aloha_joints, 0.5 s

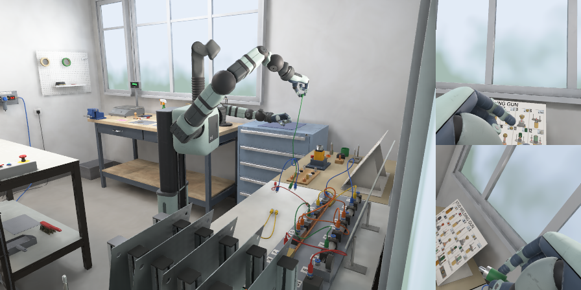R joints 135 20 91 77 65 -12 -29, 544 13 514, 13 39 -91, 94 25 24, 2, tips 13 29 104, 13 50 105, 6 38 52, -8 36 46. L joints 88 114 84 123 -3 -12 -42, 447 381 316, 55 -72 -41, -81 -37 -45, 16, tips 13 -19 104, 13 -60 106, 5 -36 62, -8 -34 55. Torso joints 790. Base. Camera 624 -1388 632, -31 92 -25, 95 32 -1
[1.528, 1.982, 1.464, 2.139, -0.060, -0.209, -0.734, 0.20, 0.013, -0.019, 0.104, 0.013, -0.060, 0.106, 0.005, -0.036, 0.062, -0.008, -0.034, 0.055, 2.363, 0.354, 1.581, 1.339, 1.142, -0.212, -0.510, 0.03, 0.013, 0.029, 0.104, 0.013, 0.050, 0.105, 0.006, 0.038, 0.052, -0.008, 0.036, 0.046, 0.790, 0.000, 0.000, 0.000]

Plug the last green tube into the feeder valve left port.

[1.528, 1.978, 1.463, 2.135, -0.061, -0.210, -0.734, 0.20, 0.013, -0.019, 0.105, 0.013, -0.060, 0.105, 0.005, -0.036, 0.061, -0.008, -0.034, 0.055, 2.463, 0.368, 1.571, 1.346, 1.216, -0.272, -0.553, 0.00, 0.015, 0.048, 0.097, 0.016, 0.033, 0.098, 0.006, 0.038, 0.052, -0.008, 0.036, 0.047, 0.790, 0.000, 0.000, 0.000]
